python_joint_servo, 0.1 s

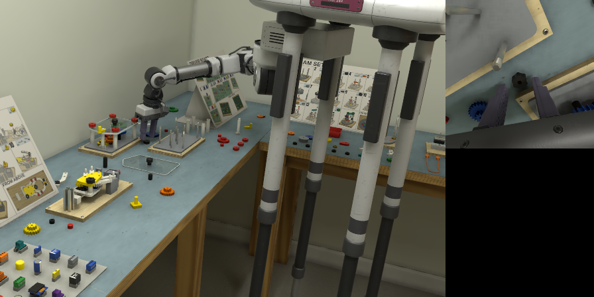R joints 53 88 -101 113 -103 77 -114, 714 30 34, 13 0 -99, 5 100 0, 36. Torso joints 679. Base. Camera -516 1405 661, 51 -79 -34, -82 -57 9
arm.servo_j([0.918, 1.538, -1.770, 1.980, -1.801, 1.345, -1.995])
arm.gripper.move(0.036)
torso.move(0.679)
base.move(0.000, 0.000, 0.000)

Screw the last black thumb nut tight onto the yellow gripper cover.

arm.servo_j([0.914, 1.521, -1.795, 1.970, -1.826, 1.326, -2.002])
